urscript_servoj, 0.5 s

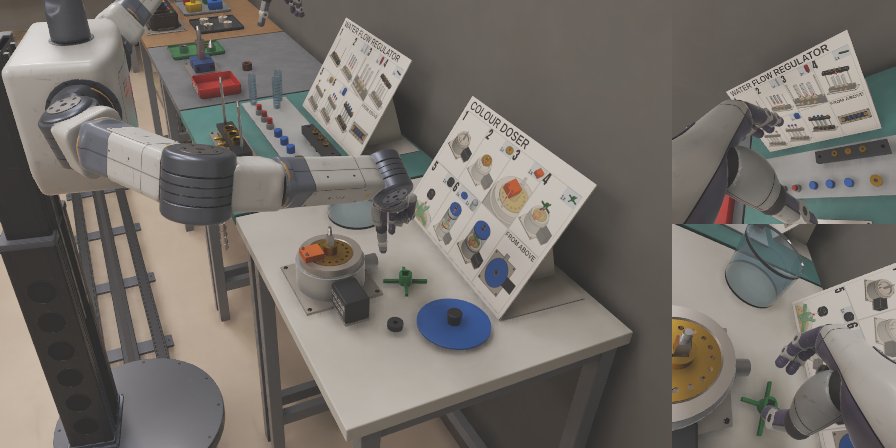R joints 104 58 -118 85 132 -48 -61, 587 -293 115, 4 2 -100, 39 92 3, 44, tips 15 17 124, 24 76 125, 6 77 126, -10 40 66, -21 39 60. L joints 127 57 -92 116 83 -106 83, 478 277 384, 0 0 -100, -86 -52 0, 96, tips 15 12 123, 21 -106 124, 4 -106 125, -13 -107 122, -28 -104 102. Torso joints 714. Base. Camera 289 -1259 809, 17 82 -55, 98 -21 0
servoj([1.8097, 1.0158, -2.0650, 1.4825, 2.3120, -0.8376, -1.0611]) # right
rq_move(137) # right
set_thumb([0.015, 0.017, 0.124]) # right
set_index([0.024, 0.076, 0.125]) # right
set_middle([0.006, 0.077, 0.126]) # right
set_ring([-0.010, 0.040, 0.066]) # right
set_little([-0.021, 0.039, 0.060]) # right
servoj([2.2222, 0.9958, -1.6023, 2.0229, 1.4568, -1.8533, 1.4508]) # left
rq_move(0) # left
set_thumb([0.015, 0.012, 0.123]) # left
set_index([0.021, -0.106, 0.124]) # left
set_middle([0.004, -0.106, 0.125]) # left
set_ring([-0.013, -0.107, 0.122]) # left
set_little([-0.028, -0.104, 0.102]) # left
set_torso([0.714])
set_base([0.000, 0.000, 0.0000])

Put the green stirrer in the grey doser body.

servoj([1.7254, 0.8890, -2.1153, 1.3097, 2.3433, -0.7197, -0.9616]) # right
set_little([-0.021, 0.039, 0.059]) # right
servoj([2.2223, 0.9966, -1.6020, 2.0249, 1.4576, -1.8532, 1.4524]) # left
